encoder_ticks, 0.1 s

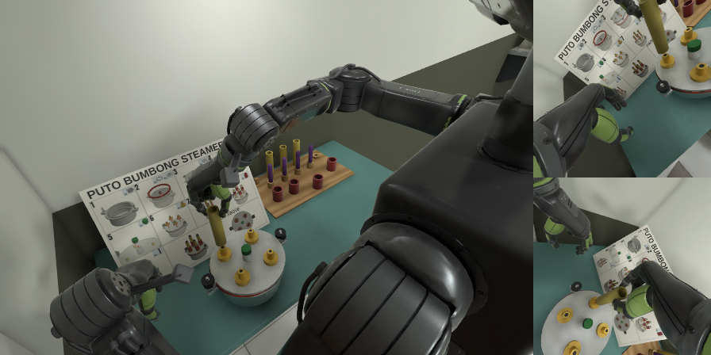R joints 93 -3 -85 95 60 -76 63, 407 190 1063, 1 -1 -100, 78 62 0, 11, tips 16 29 124, 16 65 125, 7 45 63, -10 42 55, -22 42 50. L joints 8 25 33 127 49 -111 -22, 369 369 971, 0 0 -100, -93 35 0, 41, tips 15 -19 124, 23 -75 125, 6 -75 125, -10 -40 66, -22 -39 60. Torso joints 461. Base. Camera 11 356 1470, 61 -49 -62, -66 -75 -6
3104,2009,1078,3128,2735,1180,2760,11,16,29,124,16,65,125,7,45,63,-10,42,55,-22,42,50,2142,2328,2423,3488,2608,783,1802,41,15,-19,124,23,-75,125,6,-75,125,-10,-40,66,-22,-39,60,461,0,0,2048

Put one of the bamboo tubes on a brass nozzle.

3121,2005,1057,3123,2746,1203,2776,0,17,40,121,17,56,122,7,45,63,-11,42,56,-21,42,50,2149,2332,2422,3489,2612,775,1808,41,15,-19,124,23,-74,125,6,-75,125,-10,-40,66,-21,-39,60,457,0,0,2048
